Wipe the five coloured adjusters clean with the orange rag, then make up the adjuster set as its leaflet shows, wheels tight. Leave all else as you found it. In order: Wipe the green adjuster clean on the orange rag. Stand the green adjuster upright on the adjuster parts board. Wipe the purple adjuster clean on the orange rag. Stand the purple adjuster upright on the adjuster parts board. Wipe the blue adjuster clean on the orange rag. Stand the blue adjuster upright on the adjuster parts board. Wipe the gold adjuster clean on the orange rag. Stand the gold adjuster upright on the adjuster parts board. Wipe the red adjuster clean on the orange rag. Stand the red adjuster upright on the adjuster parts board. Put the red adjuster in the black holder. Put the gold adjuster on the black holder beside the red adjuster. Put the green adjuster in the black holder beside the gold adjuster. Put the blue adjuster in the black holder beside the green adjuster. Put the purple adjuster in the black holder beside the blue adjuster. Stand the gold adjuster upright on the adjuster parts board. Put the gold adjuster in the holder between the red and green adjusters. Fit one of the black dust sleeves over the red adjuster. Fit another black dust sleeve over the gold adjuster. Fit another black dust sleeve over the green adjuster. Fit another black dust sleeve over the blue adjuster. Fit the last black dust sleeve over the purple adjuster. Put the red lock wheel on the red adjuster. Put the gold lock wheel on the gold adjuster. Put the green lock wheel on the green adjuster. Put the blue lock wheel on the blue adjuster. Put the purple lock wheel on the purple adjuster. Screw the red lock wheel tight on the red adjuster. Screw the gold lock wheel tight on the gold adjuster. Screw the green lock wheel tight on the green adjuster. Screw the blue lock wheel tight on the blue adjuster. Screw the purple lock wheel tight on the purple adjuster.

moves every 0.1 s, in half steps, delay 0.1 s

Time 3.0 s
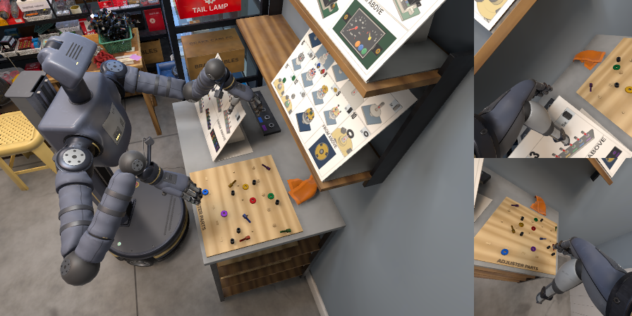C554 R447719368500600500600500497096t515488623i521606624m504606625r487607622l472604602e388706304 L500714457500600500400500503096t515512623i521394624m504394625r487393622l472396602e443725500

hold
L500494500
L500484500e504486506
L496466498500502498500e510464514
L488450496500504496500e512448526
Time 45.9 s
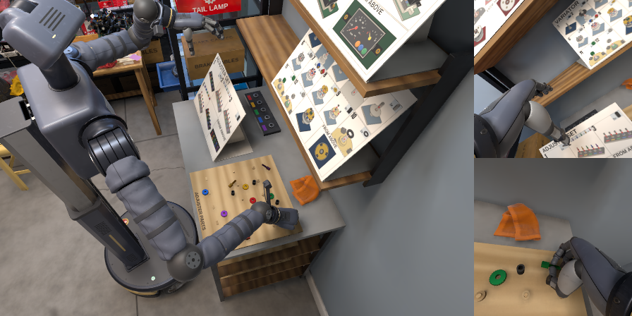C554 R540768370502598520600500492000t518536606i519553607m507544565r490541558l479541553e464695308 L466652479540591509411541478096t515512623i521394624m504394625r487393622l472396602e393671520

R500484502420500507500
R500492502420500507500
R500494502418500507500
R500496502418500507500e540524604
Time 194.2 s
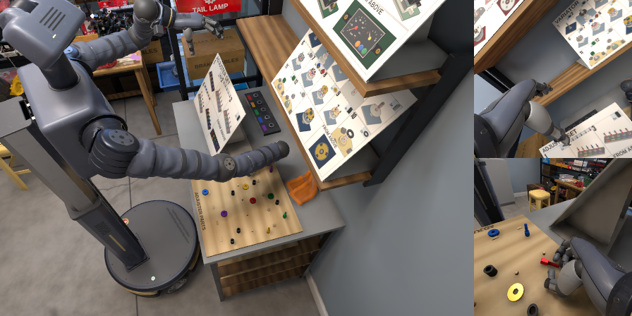C554 R498773424465587466430500572008t518531607i518564608m506543574r490540566l479539559e481699380 L466652479540591509411541478096t515512623i521394624m504394625r487393622l472396602e393671520

Rt499505499i500495500
hold
Rt500504500i500495500
Ri501495500
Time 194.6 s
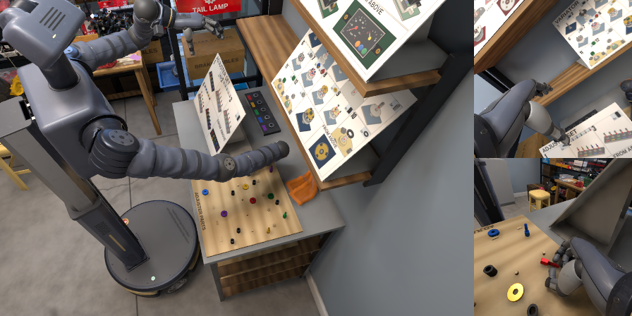C554 R498773424465587466430500572002t517534606i518560608m506543574r490540566l479539559e481699380 L466652479540591509411541478096t515512623i521394624m504394625r487393622l472396602e393671520

Ri501495500
Rt500501500i500495500
Rt500502500i500495500
Rt500499500i500499499
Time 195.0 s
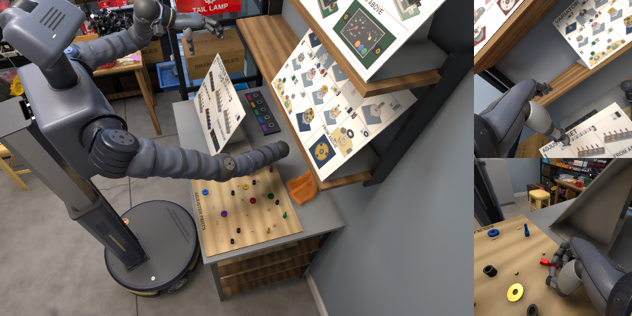C554 R498773424465587466430500572000t517536606i519555608m506543574r490540566l479539559e481699380 L466652479540591509411541478096t515512623i521394624m504394625r487393622l472396602e393671520

Rt501501499i501497498m500500498r500501498l500500498
R500496500t501502498m500500497r500500497
R500492502502498500500m500500497l501500497
R500486504508498494500t500502499m500500497r500500497
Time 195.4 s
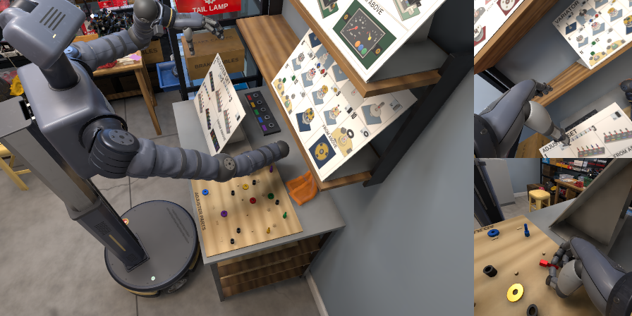C554 R498773424465588466430500571000t518536606i519554607m506543572r490540564l479539558e481699380 L466652479540591509411541478096t515512623i521394624m504394625r487393622l472396602e393671520

R500482506517498483500m500500497l500501498e511508419
R498480502524498474500e512508397
R498478498534498468500r499501499l500501499
R498478498542500459500t500503499r499501499
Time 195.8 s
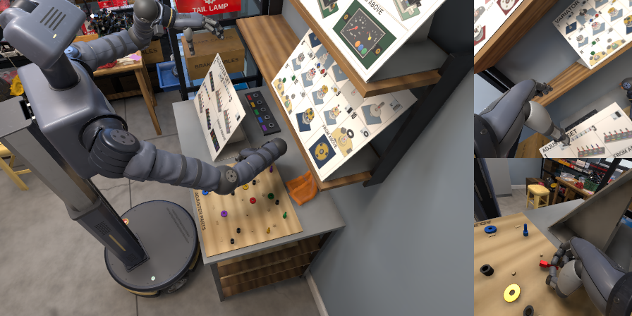C554 R499769426479595478429500570000t518536606i519554607m506543569r490540561l479540555e483701360 L466652479540591509411541478096t515512623i521394624m504394625r487393622l472396602e393671520

R498482498547500453500i500497499m500501499r500501498l500500499
R498486500553500451500m500501498r500501498l500500498
R498490500559500446500t500504499m500500497r500501498
R498492500559500444500m500500498r500501498l500501498
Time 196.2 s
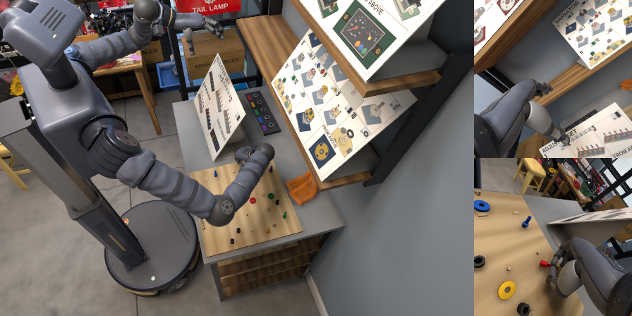C554 R500766427514598513429500570000t518536606i519554608m506544567r490541559l478540554e477702335 L466652479540591509411541478096t515512623i521394624m504394625r487393622l472396602e393671520

R498494500559500444500i501496498m500500498e448504411
R498496502557498446500
R498498500551500451500
R498500500540500462500
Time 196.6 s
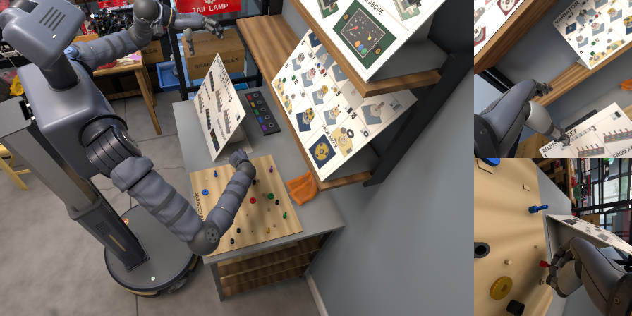C554 R501764428548572550428499570000t518536606i519554608m506544565r490542558l478541552e465705319 L466652479540591509411541478096t515512623i521394624m504394625r487393622l472396602e392671520

R500500500526502474500
R502500500513502487500t500503498i500497498
Rt500502499i500498499m500500501r500500501l501500501
Rm500500502l501499502
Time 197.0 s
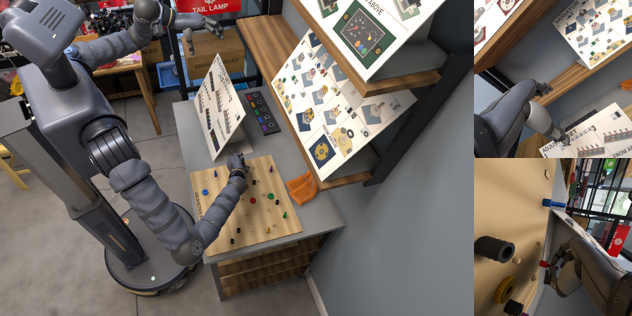C554 R501763429559554560429499570000t517536606i519554608m506544565r490542558l478541552e458709317 L466652479540591509411541478096t515512623i521394624m504394625r487393622l472396602e393671520

Rr500499502
R498502500m500500502
R494508498
R492514496
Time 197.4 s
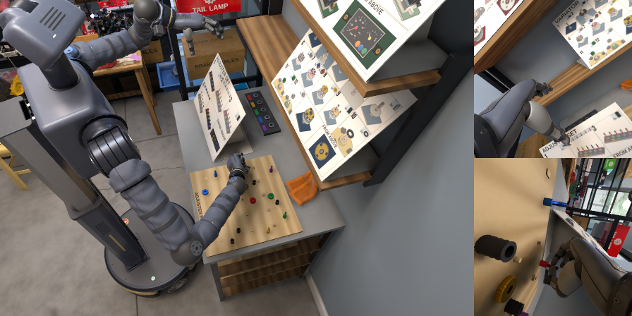C554 R501763429559554560429499570000t517536606i519554608m506544567r490541560l479540554e458710317 L466652479540591509411541478096t515512623i521394624m504394625r487393622l472396602e393671520

R494516498
R496514500
R496510498
R496508494
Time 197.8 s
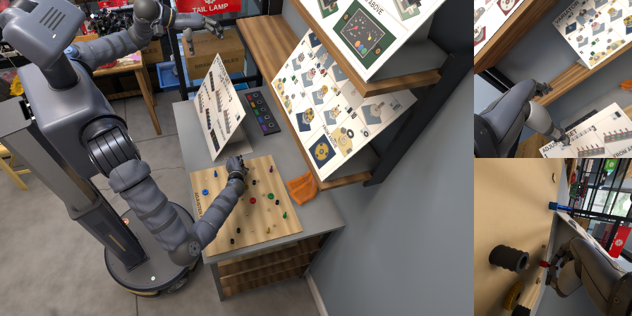C554 R500766428559554560429499570000t517536606i519554608m506544567r490541560l479540554e456711318 L466652479540591509411541478096t515512623i521394624m504394625r487393622l472396602e393671520

R496504492
R496502494i501497498
hold
hold
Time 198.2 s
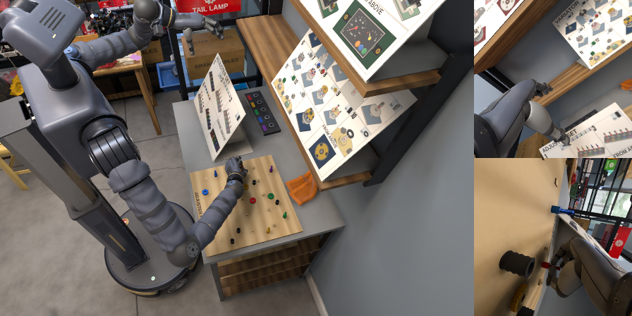C554 R499767427559554560429499570000t517536606i519554608m506544567r490541560l479540554e455711317 L466652479540591509411541478096t515512623i521394624m504394625r487393622l472396602e393671520

Ri500498499
Rt500501500i500499500
Rt500499500i500501500
Rt500498500i500502500
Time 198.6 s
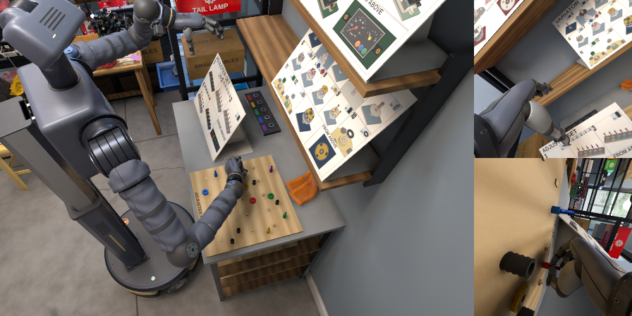C554 R499767427559554560429499570000t517536606i519554609m506544567r490541560l479540554e455711317 L466652479540591509411541478096t515512623i521394624m504394625r487393622l472396602e393671520

Rt500496500i500503499
Rt500493502i499509500m500500502r500500502l500500501
Rt500493501i498510500m500499504l500499502
Rt500496500m500499505l500499504
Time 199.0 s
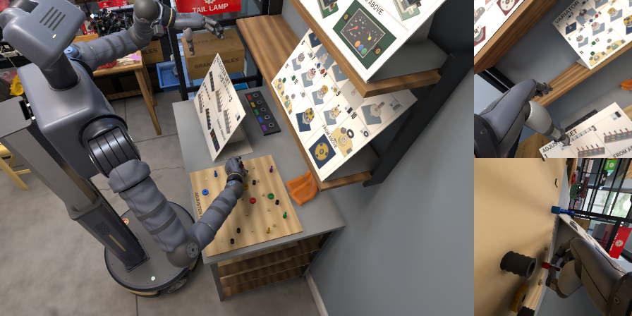C554 R499767427559554560429499570006t517531607i519560608m506544568r490541561l479540555e455711317 L466652479540591509411541478096t515512623i521394624m504394625r487393622l472396602e393671520

Rm500500504r500500502l500499504
Rl500500502
Rm500500502r500500502l500500501
Rm500500501r500500502
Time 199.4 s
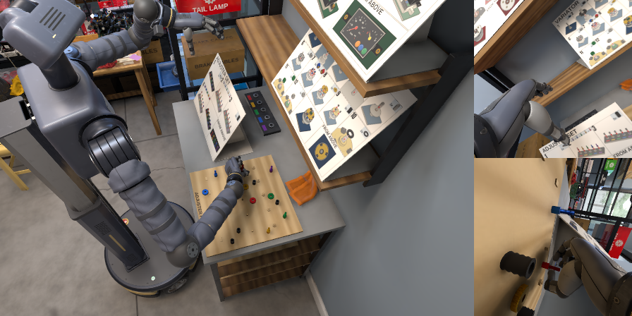C554 R499767427559554560429499570011t517528607i517566608m506543574r490541564l478539559e455711317 L466652479540591509411541478096t515512623i521394624m504394625r487393622l472396602e393671520

Rl501500501
hold
Rr500499501
hold
R500498500
R500494500
R500482500
R500470498
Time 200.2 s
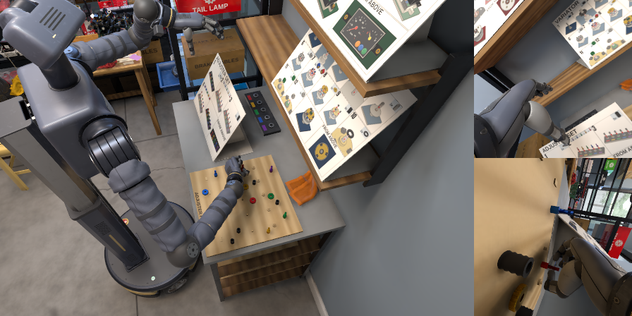C554 R499765427559554560429499570011t517528607i517566608m506543574r490540566l479539560e456710316 L466652479540591509411541478096t515512623i521394624m504394625r487393622l472396602e393671520

R502454496498500500500
R503440490e536448472
R507424482496506504500e544428465
R510410473493512508500e544414461
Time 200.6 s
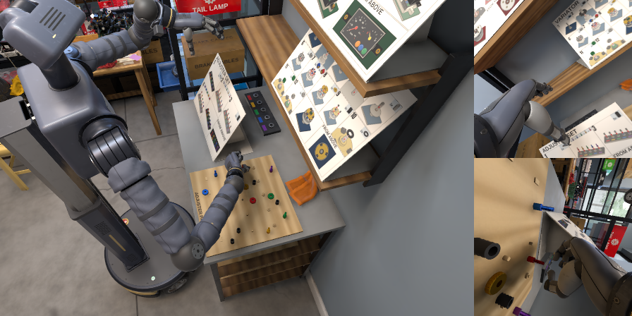C554 R500753425559556558430500572011t517528607i517566608m506543574r490540566l479539560e463700311 L466652479540591509411541478096t515512623i521394624m504394625r487393622l472396602e393671520

R514398467489516513500
R514394463487518517500
R512392463485522521500
R510394465484528527500
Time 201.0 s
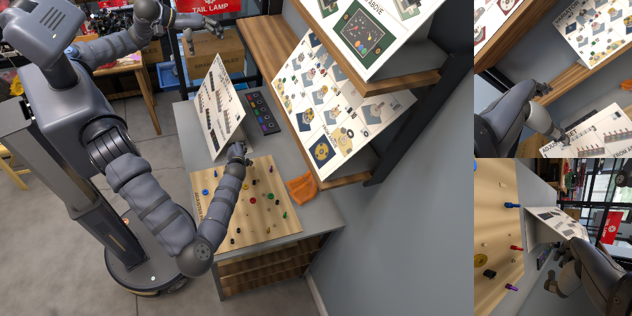C554 R503731417559567544440500580011t517528607i517566608m506543574r490540566l479539560e469681303 L466652479540591509411541478096t515512623i521394624m504394625r487393622l472396602e393671520

R510398469480536535500
R508404471480542541500
R504408472483548545500
R500410470483554551500
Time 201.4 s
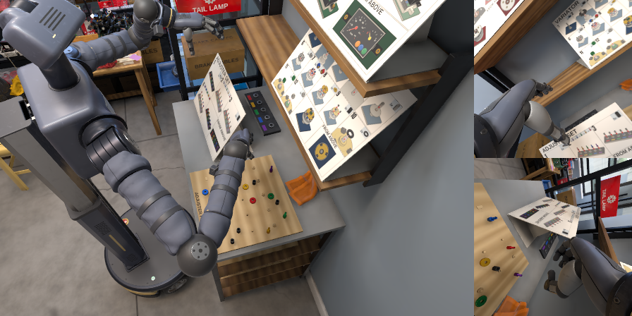C554 R504711409546587518466499594011t517528607i517566608m506543574r490540566l479539560e472672302 L466652479540591509411541478096t515512623i521394624m504394625r487393622l472396602e393671520

R498410468487560553500
R500412464493562553500
R502422466499556546500
R502436472502546540500
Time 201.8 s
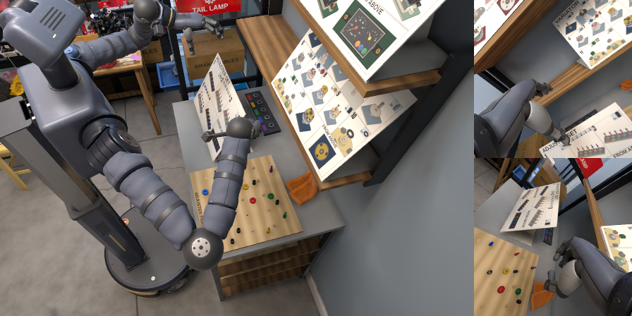C554 R502693401515599499509499600011t517528607i517566608m506543574r490540566l479539560e475667304 L466652479540591509411541478096t515512623i521394624m504394625r487393622l472396602e393671520

R503456482502530528500
R501474490503516516500
R500490496502508508500
hold
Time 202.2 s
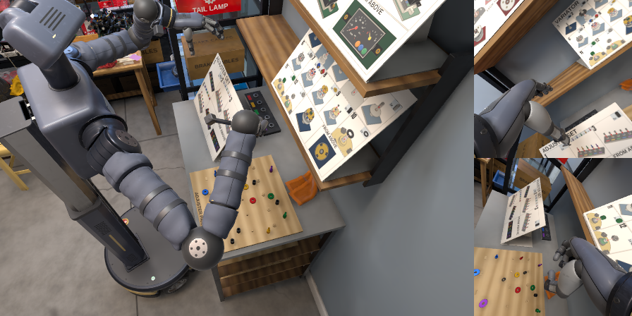C554 R502687398500600500525500597011t517528607i517566608m506543574r490540566l479539560e475665303 L466652479540591509411541478096t515512623i521394624m504394625r487393622l472396602e393671520

R500500500
hold
hold
B500500497
B500500489
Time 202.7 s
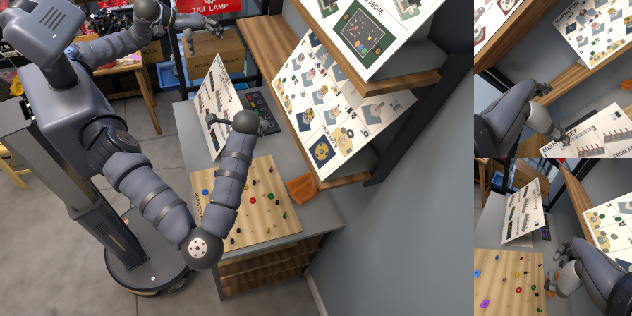C554 R502687398500600500525500597011t517528607i517566608m506543574r490540566l479539560e475665303 L467652479540591509411541479096t515512623i521394624m504394625r487393622l472396602e393671520

B500500478
B500500467
L502500496 B500500458
R500500496 L502500496 B500500449
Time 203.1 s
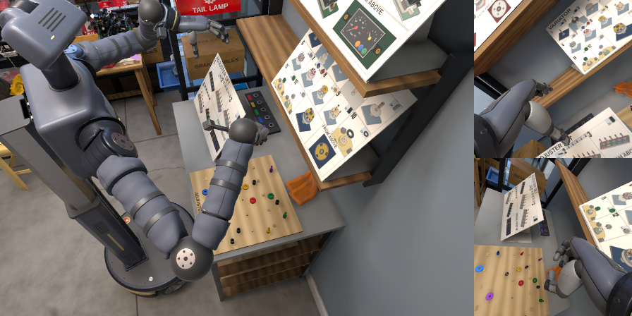C554 R502687386500600500533500594011t517528607i517566608m506543574r490540566l479539560e466665294 L474652470540591506410541486096t515512623i521394624m504394625r487393622l472396602e404671517

B500500441
B500500434
L500498498 B500500428
R499500498 B500500424
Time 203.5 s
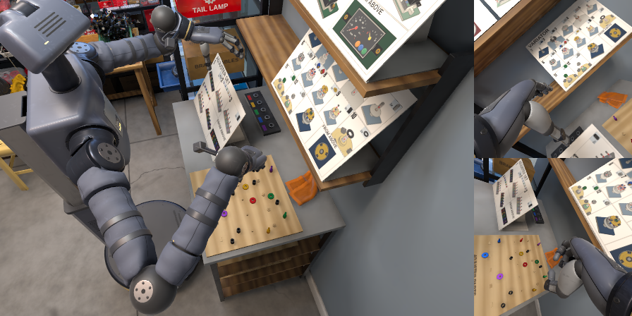C554 R498687361500600500551500586011t517528607i517566608m506543574r490540566l479539560e445664277 L486652448541591498409541504096t515512623i521394624m504394625r487393622l472396602e426671508

B500500421
L499500498 B500500419
B499500417
B499500418
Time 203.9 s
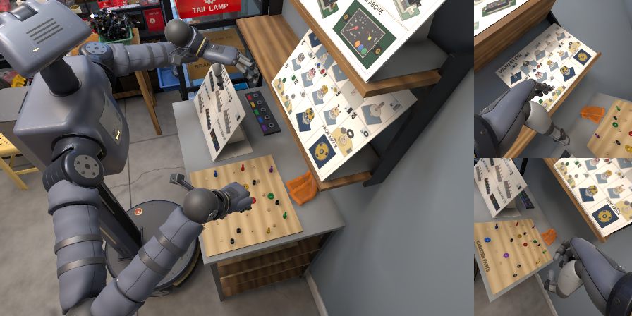C554 R486687331500600500570500572011t517528607i517566608m506543574r490540566l479539560e415664263 L495652419539591488412541525096t515512623i521394624m504394625r487393622l472396602e452671491

R497498499 B500500421
B500500425
B500500430
R501500501 L500500503 B500500436
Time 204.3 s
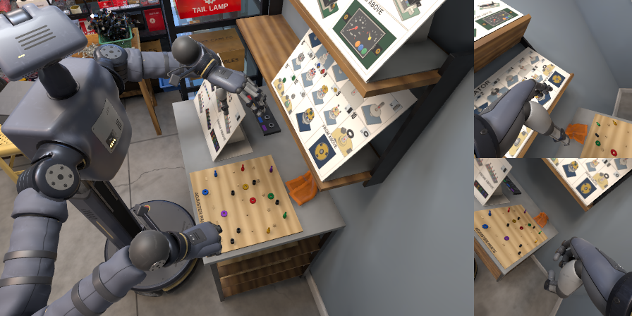C554 R469687307500600500584500554011t517528607i517566608m506543574r490540566l479539560e384664256 L497652390535591480420541544096t515512623i521394624m504394625r487393622l472396602e471671470

B500500443
B500500451
R500500503 L500500503 B500500460
B500500470
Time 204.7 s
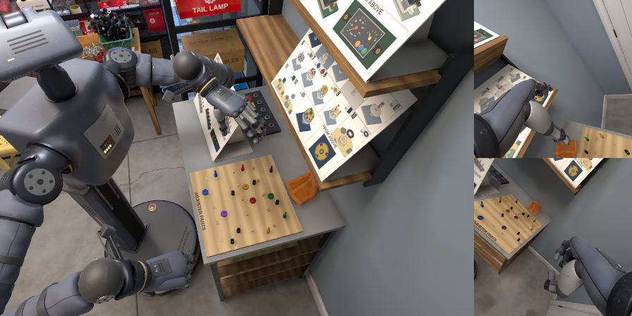C554 R454687293500600500591499541011t517528607i517566608m506543574r490540566l479539560e363664255 L495652371532591475428541556096t515512623i521394624m504394625r487393622l472396602e481671454

B499500481
R502498504 B499500491
R502498504 L501500506
hold
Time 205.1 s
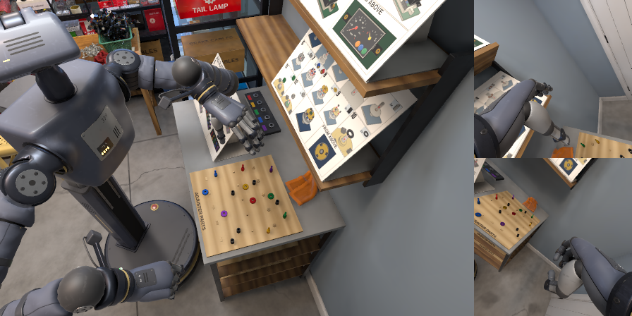C554 R450687290500600500593499538011t517528607i517566608m506543574r490540566l479539560e358665256 L494652367531591474430541558096t515512623i521394624m504394625r487393622l472396602e483671451

hold
hold
hold
hold
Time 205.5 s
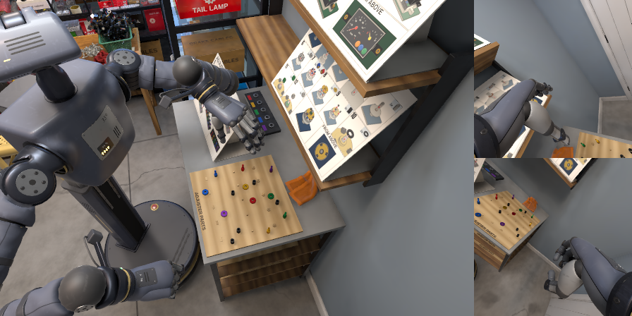C554 R451687290500600500593500538011t517528607i517566608m506543574r490540566l479539560e358665256 L494652367531591474430541558096t515512623i521394624m504394625r487393622l472396602e483671451

hold
hold
E504500
E521500
E549501
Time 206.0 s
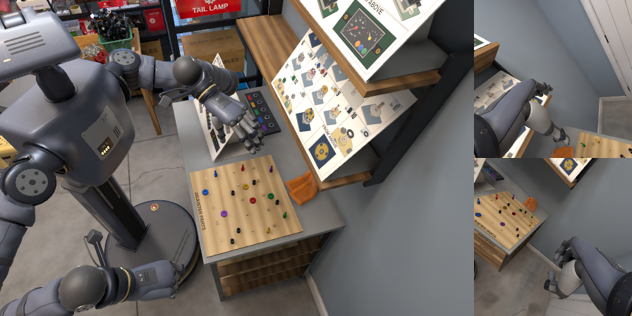C554 R451687290500600500593500538011t517528607i517566608m506543574r490540566l479539560e358665256 L494652367531591474430541558096t515512623i521394624m504394625r487393622l472396602e483671451

E582501
E612502
E636502
E651502
